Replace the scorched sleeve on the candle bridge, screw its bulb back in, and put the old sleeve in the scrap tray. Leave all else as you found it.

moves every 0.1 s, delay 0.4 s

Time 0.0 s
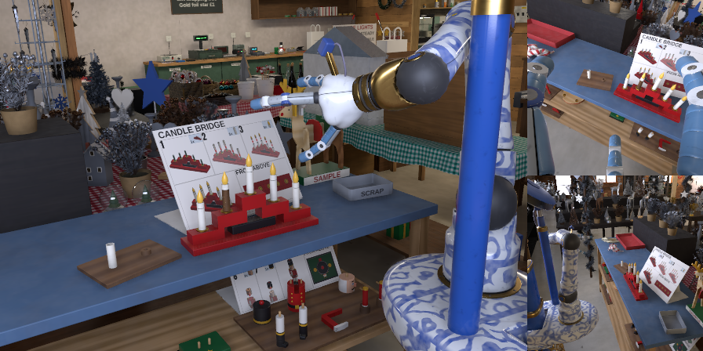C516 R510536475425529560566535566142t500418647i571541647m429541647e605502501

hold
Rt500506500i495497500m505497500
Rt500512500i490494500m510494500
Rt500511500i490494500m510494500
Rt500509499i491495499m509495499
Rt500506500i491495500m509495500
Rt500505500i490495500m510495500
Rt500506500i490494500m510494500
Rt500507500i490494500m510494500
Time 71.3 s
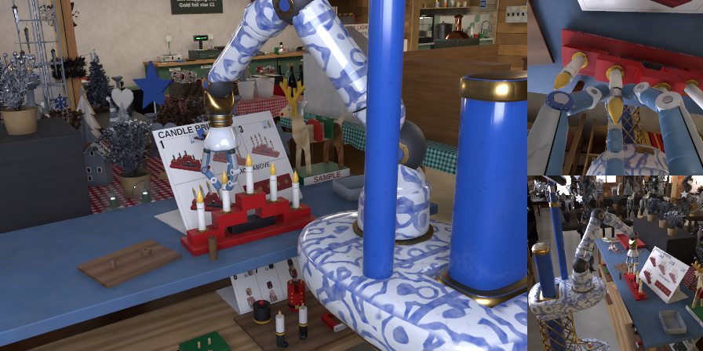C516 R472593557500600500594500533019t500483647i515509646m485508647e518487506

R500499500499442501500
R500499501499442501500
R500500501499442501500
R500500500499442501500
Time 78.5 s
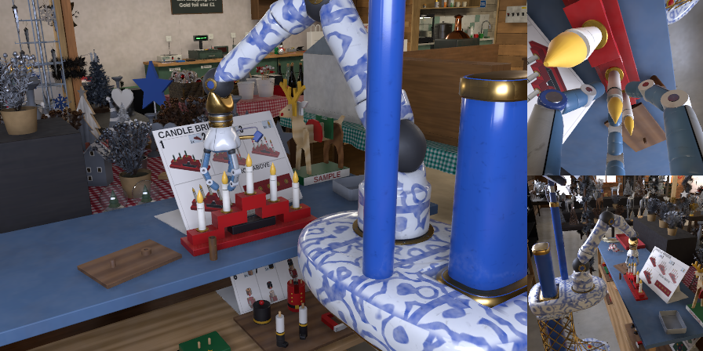C516 R472594557500600500487500401029t500478647i519511646m480511647e534487528

R500500500500498500500t500505500i496498500m505497500
Rt500500499i496498500m501500500
Rt500503498i497498498m504498498
R500501500500505500500t500508496i492495495m509495494
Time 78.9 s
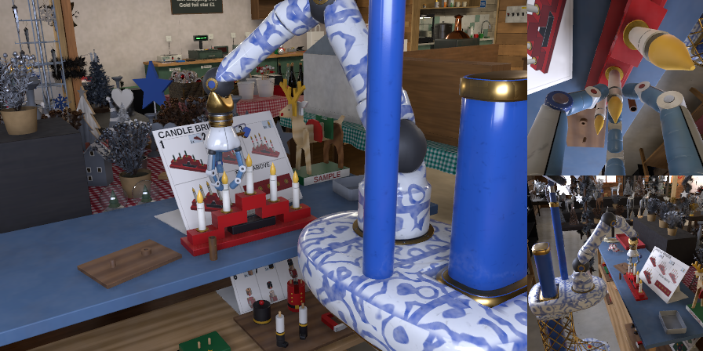C516 R472594557500600500538500408018t500483647i516509646m485508647e535488530

R500501500500525500500t500513495i488493493m514492492
R501500500500547499500t500510496i490495495m511493494
R501500500501557499500i489494495m511492494
R500500500501559499500t500511495i488493494m512491493
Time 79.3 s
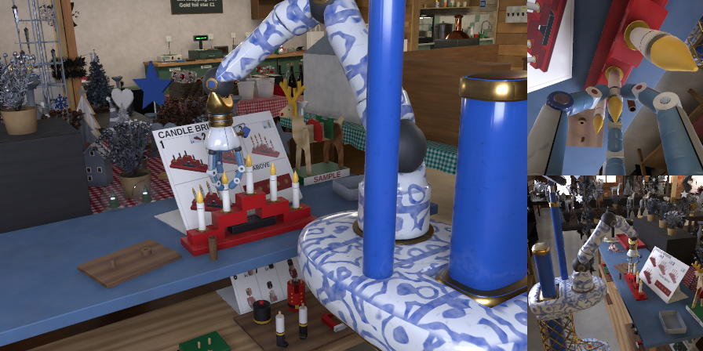C516 R472594557500600500536500407015t500484647i513508646m487508647e535488530

R500500499500559499500t500512494i487492492m514490491
R500500500500558499500i486492492m515490491
R500500500501558499500
R500500500501559499500
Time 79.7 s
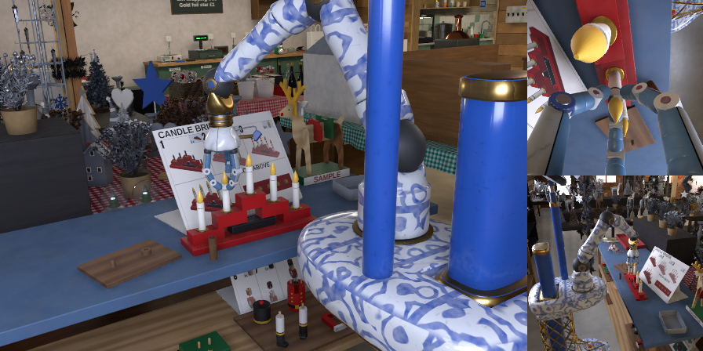C516 R472594557500600500469500405014t500485647i513508646m487508646e533487527

R500500500500559499500
R500500500500558499500
R500500500500558499500
R500500500501559499500
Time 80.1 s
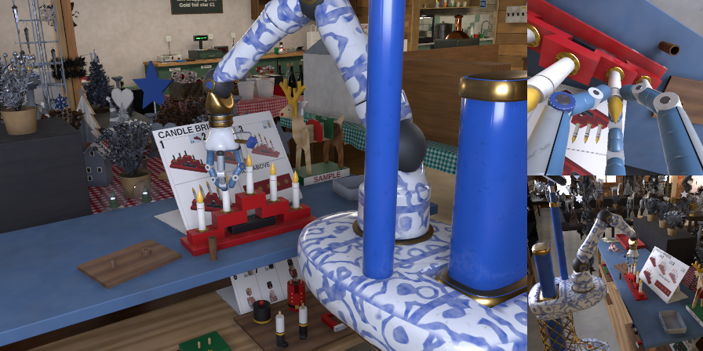C516 R472594557500600501403500476013t500485647i513507646m487508646e529486521

R500500500501558499500
R500500500501558499500
R500500500500559499500
R500500500500559499500
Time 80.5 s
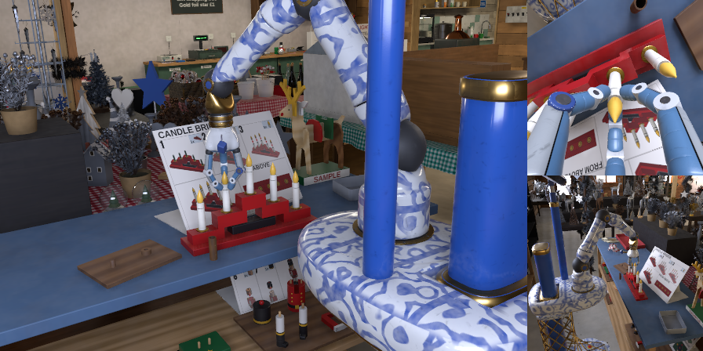C516 R472594557500600500421500561013t500485647i513507646m488508646e526486517

R500500500501558499500
R500500500501558499500i486493492m513489491
R500500500501558499500
R500501500501558499500i484496492m511487492
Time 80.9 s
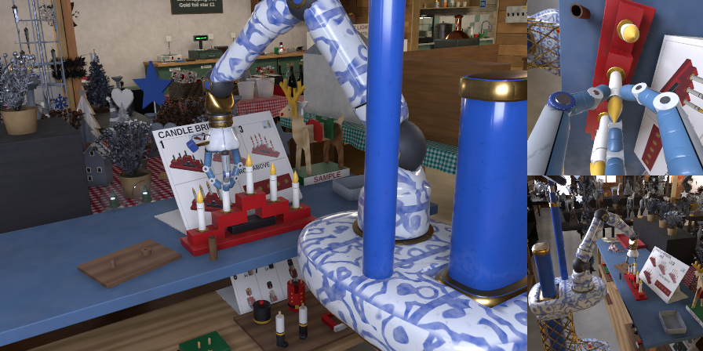C516 R472594557500600500498500600013t500485647i513507646m488508646e523486513

R500501500501559499500t500511495i484500493m508485493
R500500500501555499500t500508496i487504496m504484495
R501500500500534499500t500509496i487507497m503482495
R501500499500512500500t500511495i487508496m504479493
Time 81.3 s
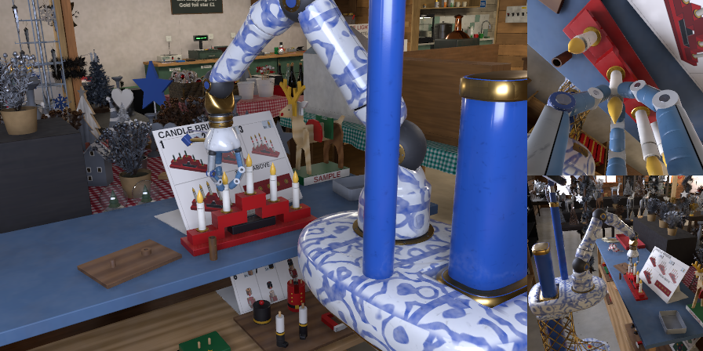C516 R472594557500600500577500564013t500486646i515502645m491512646e519487509

Rt500512494i486507495m505478492
R500500498t501514493i486505494m505477491
Rt500510495i491499496m506485494
Rt500503499i496501499m502495499
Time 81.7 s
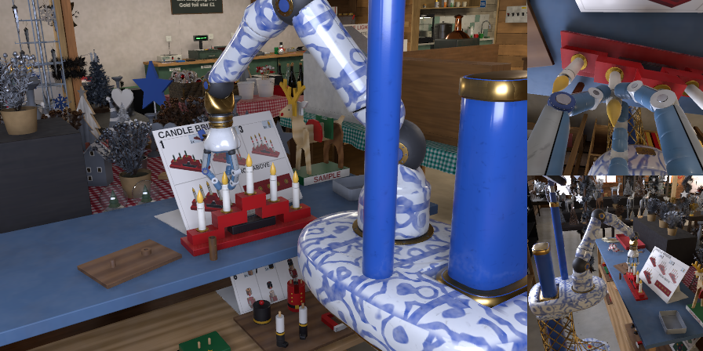C516 R472594558500600500599500516013t500485647i512503645m493513645e517488506

Rt500499500i501500500m499500500
Rt500498500i501501500m498500500
Rt500498500i501501500m497500500
Rt500498500i501502500m497500500
Rt500495500i504504500m493501500
Rt500490500i509510501m488501501
R501499500i509510501m488500501
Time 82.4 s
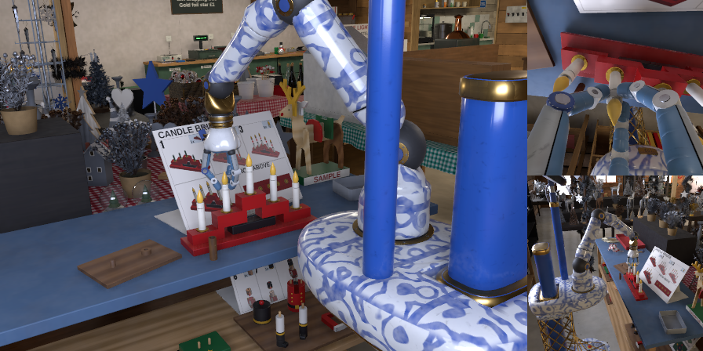C516 R472594558500600500599500516016t500484647i514503645m493515645e517488506

R500494500i505506501m491499501
R500487500
R500476500500499500500m498499500
R500467498500498501500
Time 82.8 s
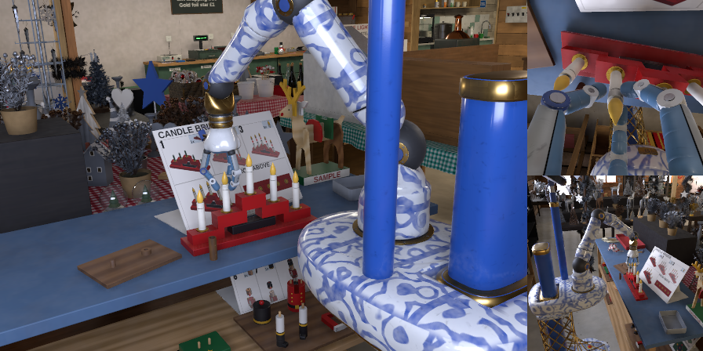C516 R472594557500600500599500516030t500476647i520510646m483516646e517488506

R500466489501496504500
R500472480503493508500
R500486471503491511500
R500502466502489513500
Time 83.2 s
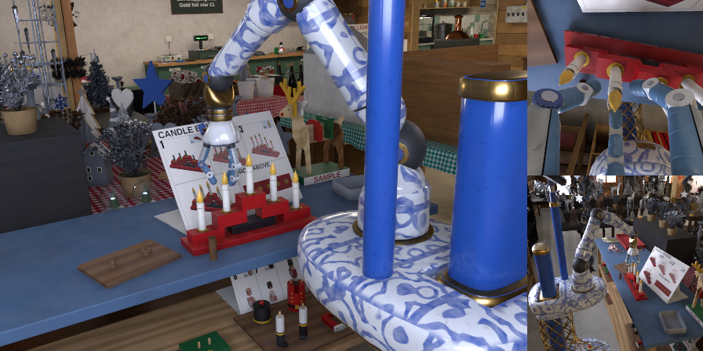C516 R472586557500600500598500517039t500473647i524513646m477514646e522484504

R501520466502486515500
R504534468501483516500
R507542474500483515500
R507546481499485513500
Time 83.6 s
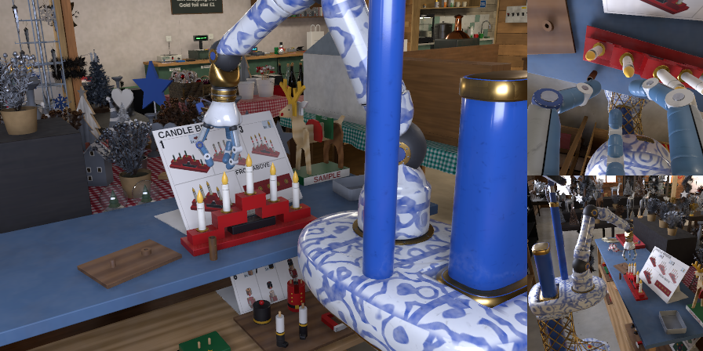C516 R472577547486599503595513529039t500473647i524513646m477514646e537477498

R503544488500488510500
R499540493500490507500
R496530496500494504500
R495519499
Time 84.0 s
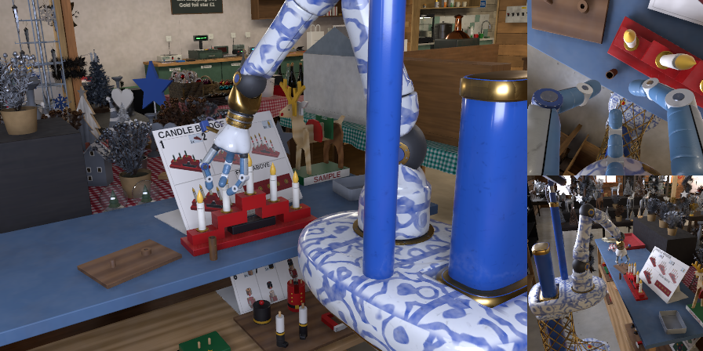C516 R473593534464593499580532551039t500473647i524513646m477514646e539477501

R497509499
hold
hold
R498504501
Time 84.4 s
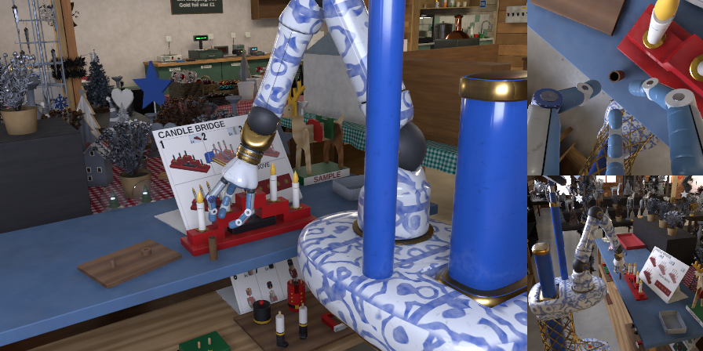C516 R472608531458590494570537561039t500473647i524513646m477514646e531482510

R497508501
R494513500
R492517500
R492517500
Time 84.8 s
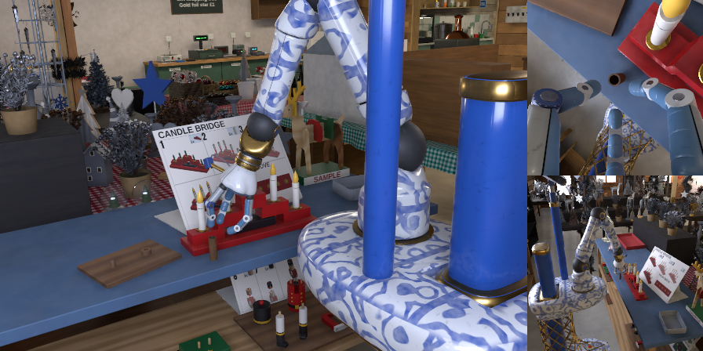C516 R471610531457590494570537561039t500473647i524513646m477514646e530483512

R493515500500501501500t500503500i498499500m502498500
R494511499t500506500i496498500m504497500
R495508499
Rt500506500i496498500m504498500e497504504
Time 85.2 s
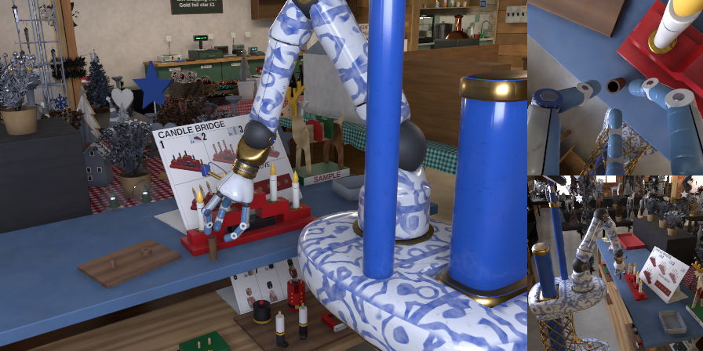C516 R469615531457590494570537561039t500473647i524513646m477514646e525486515

R500501500t500506500i496498500m504498500
Rt500506500i496498500m504498500
Rt500506500i496498500m504497500
Rt500506500i496498500m504497500
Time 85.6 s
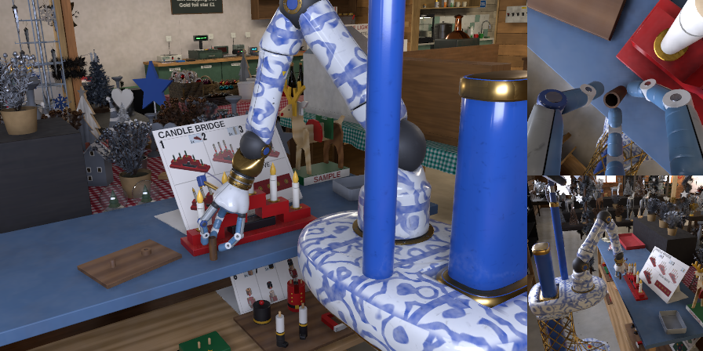C516 R466621530457590494571538560030t500478647i520512646m480512646e520490518

Rt500506500i496498500m504497500
R500498500t500502499i499499499m501499499
R500493500t500504497i495497497m505497497
R501486501t500507496i491494495m510494495
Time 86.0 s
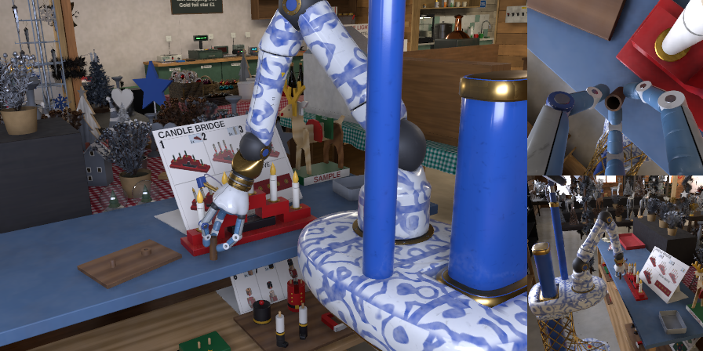C516 R466621530457590494571538560019t500485647i516509646m484509647e520490518

R507475504500501499500t500506497i492495496m509495496
R515466509500503498500
R529467517502506496500
R540473524505508493500t500507497i491496496m509495495
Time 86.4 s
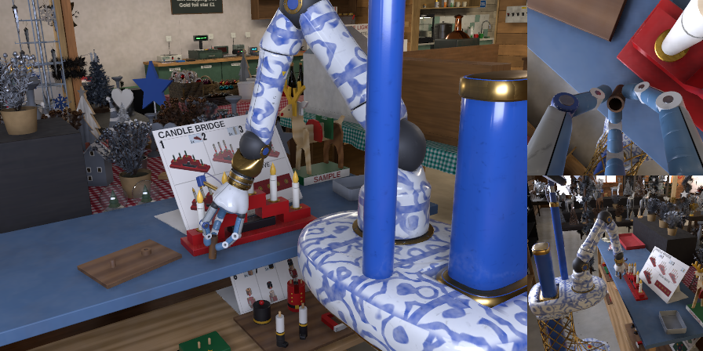C516 R466619530457590494571538560016t500487647i515509646m485509647e523488518

R546481529507510491500i490495495m510494494
R549489531508511489500t500508496i489495495m511494494
R549493533508511488500
R548495535508512488500
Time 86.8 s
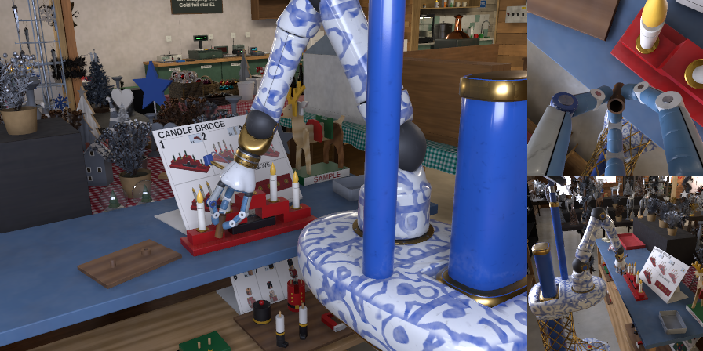C516 R473607535459591498574535557015t500488646i515508646m486508647e533481511

R548497536507513491500t500507497
R548498537505513494500
R547499537503512496500
R547500538503512497500
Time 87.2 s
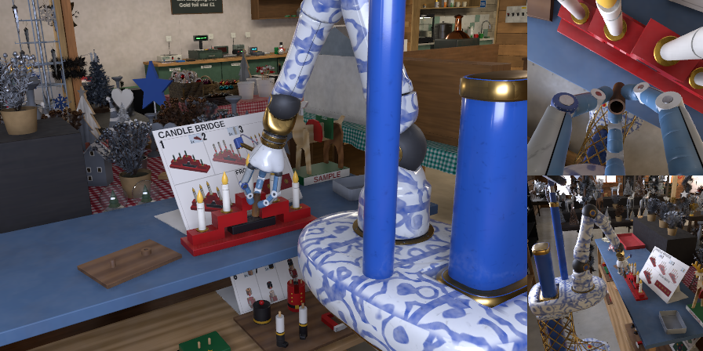C516 R497600550474595515587516546014t500489646i514509646m486508646e544476501

R546500540503513498500
R545499541504513498500
R544499541505512499500
R543499542505512499500
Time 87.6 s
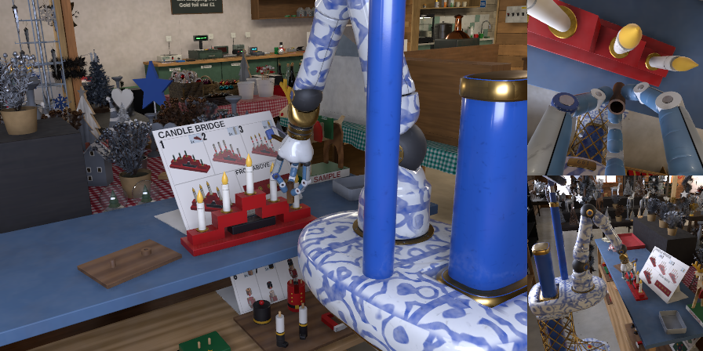C516 R518599566485596524595508529014t500489646i514509646m486508646e547476504

R543499544505512500500
R540498545504512501500m512495494
R539496546502511502500
R537495548500510504500
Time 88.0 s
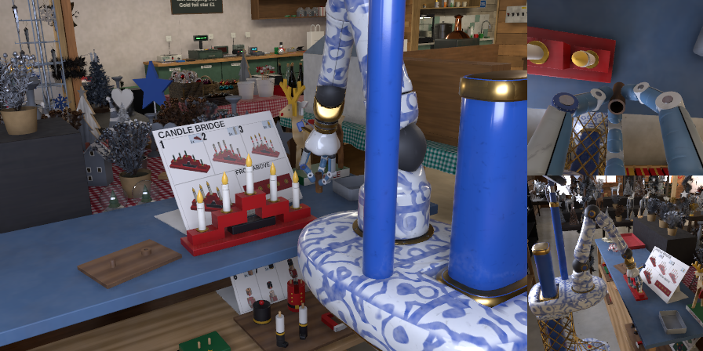C516 R538598584491594532599505511014t500489646i514509646m486508646e547477513

R535495549497509506500
R534495551494507508500
R531499553493506509500t500505497i490496495m511495495
R527505552494506509500t500504498i491496496m509496496e511539549
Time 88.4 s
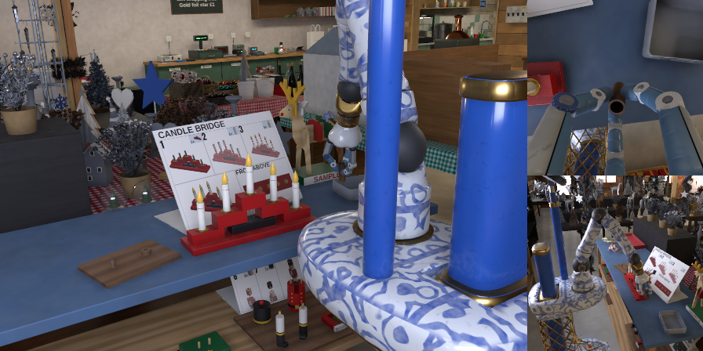C516 R556597603495593536600508494014t500489646i514509646m486508646e549482526

R517515543496505507500t500505497i490496495m511495494e509539542
R507524531497504504500t500506497i489495495m512495494e508533532
R501523518
R499516508
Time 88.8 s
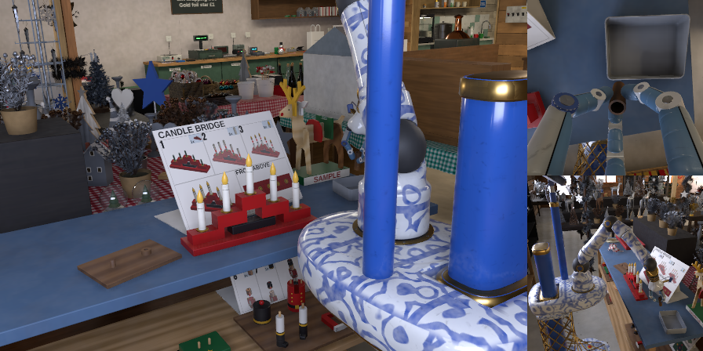C516 R571596626487595527597518482014t500489646i514509646m486509646e553496547

R498508502
Rt500503499i492498497m508497496
hold
hold
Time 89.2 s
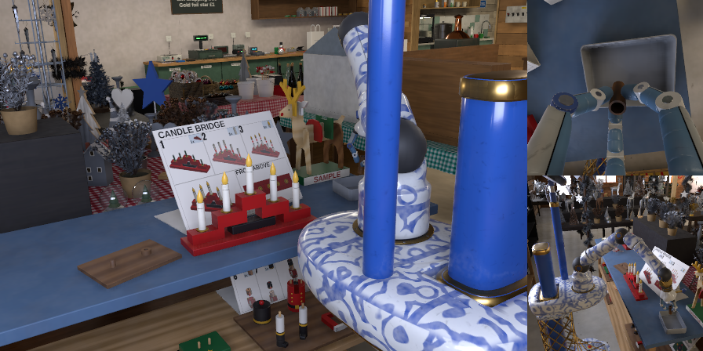C516 R574605637484596523595522477014t500489646i514508646m486509646e555507557

R500500501499500499500t500504498i492497496
R500501502497500498500
R499503503495500496500
R499505504493500494500
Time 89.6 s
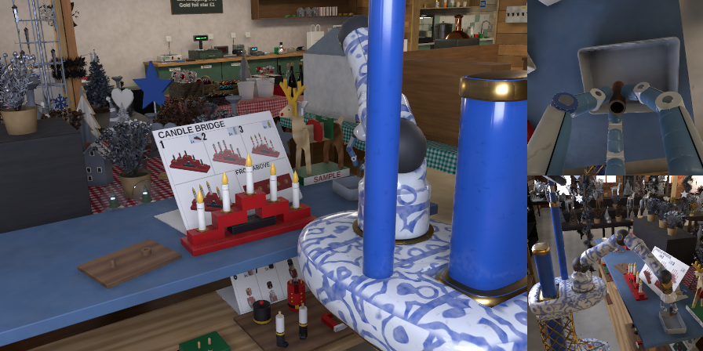C516 R573606638484596524595522477014t500488646i514509646m486509646e555507557

R499507504493500494500
R499511503494500495500
R500517502
R500523501499500499500
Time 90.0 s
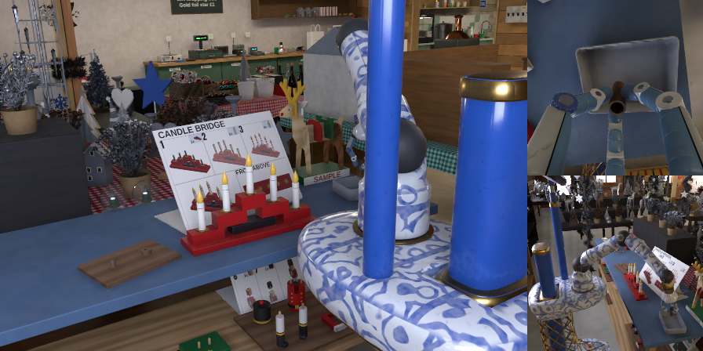C516 R573607638488598518596516476014t500488646i514509646m486509646e552512560

R500521500
R500516499
R500511499
R500507500m509496496
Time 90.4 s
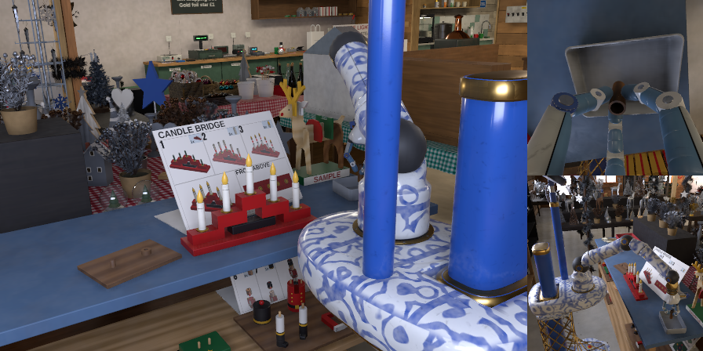C516 R573613640494599511596509475014t500488646i514509646m486509646e551519564

R500504500
Ri491497496m510496495
Rt500504498i490497496m511495495
Rt500505497i489496495m512495494
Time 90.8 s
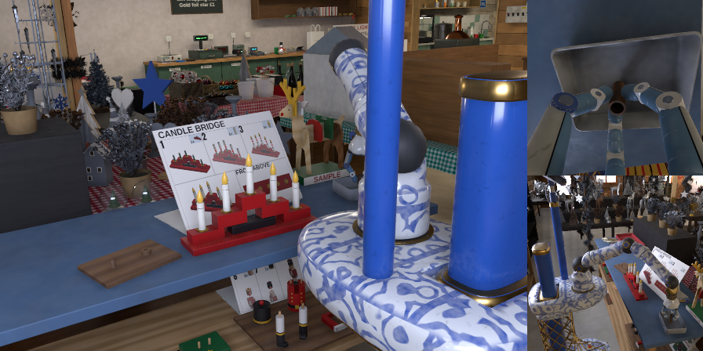C516 R573620639494599511596509475014t500488646i514509646m486509646e551521565

Rt500504498i491497496m509496496
Rt500501500i497499499m503499499
Rt500499500i501500500m499500500
Rt500499500i501501500m499501500
Rt500498500i502501500m498501500
Rt500497500i502502500m498502500
Rt500493500i505503500m495503500
Rt500486500i510506500m490506500
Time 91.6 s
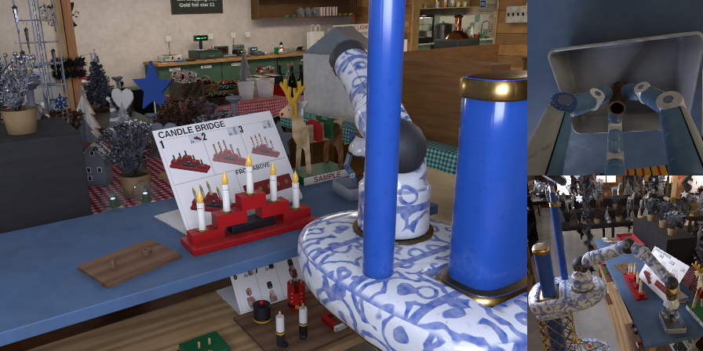C516 R573620640494599511596509475016t500487646i516509646m485509646e551521565

R500498500i508504501m492504501
R500494500i504502501m495502501
R500487500
R500476499502500500500
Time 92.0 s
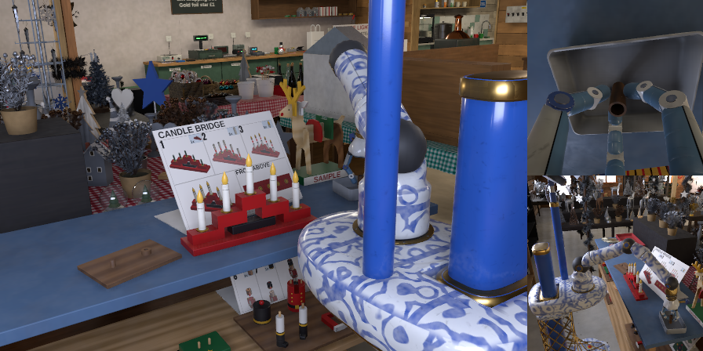C516 R573621640494599511596509475022t500484646i518511646m483510646e551521565

R500467496505500499500t500497501i502501500m498502500
R499465488512501497500t500491501i507504500m493504500
R497468480520501496500t500486501i512507500m488507500
R496468470524501495500t500483500i515509500m485509500
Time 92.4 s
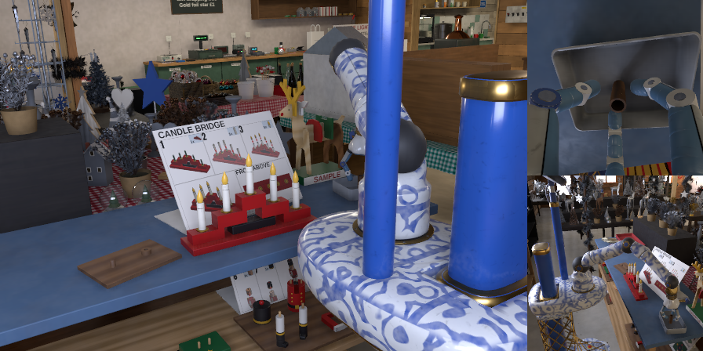C516 R573617640494599512596509475041t500472646i525514647m475514647e551518563

R497467463524501495500
R498470462519501495500
R499475467513501496500
R499483478507501498500
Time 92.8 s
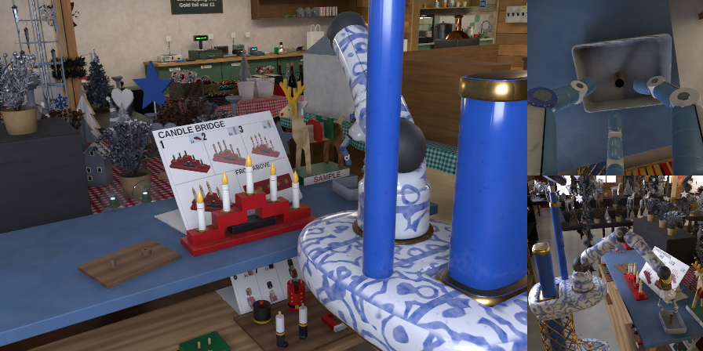C516 R573604635497595530596511476056t500464647i531518647m469518647e548502552

R500490487
R500497495
hold
R501501500
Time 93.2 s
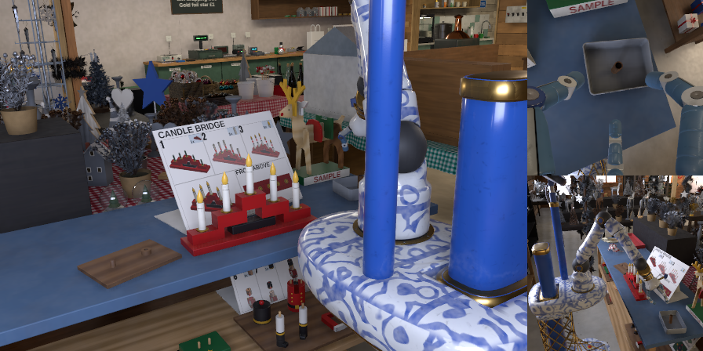C516 R572588619504581558597511478080t500452647i541524647m458524647e559480525

hold
hold
hold
hold
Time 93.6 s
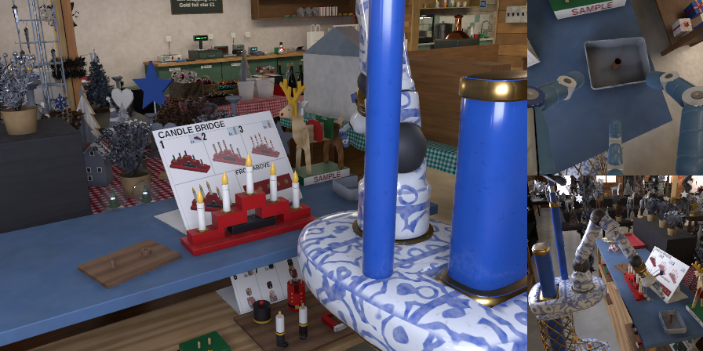C516 R572587617505581559597511477081t500452647i542524647m458524647e558480523

hold
hold
hold
hold
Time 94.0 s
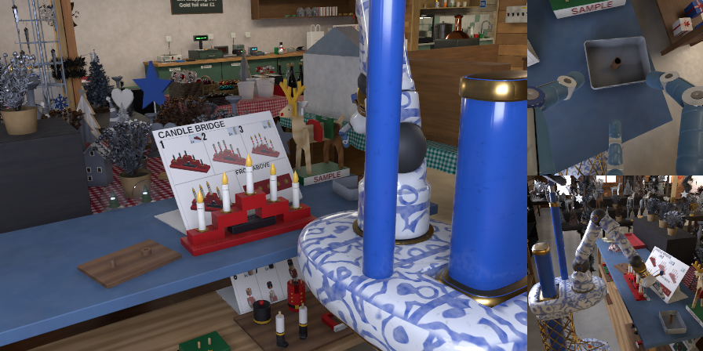C516 R572587617505581559597511477081t500452647i542524647m458524647e558480523

hold
hold
hold
hold
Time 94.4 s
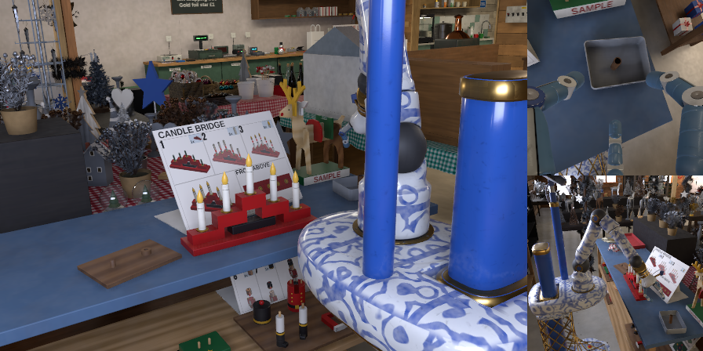C516 R572587617505581559597511477081t500452647i542524647m458524647e558480523

done
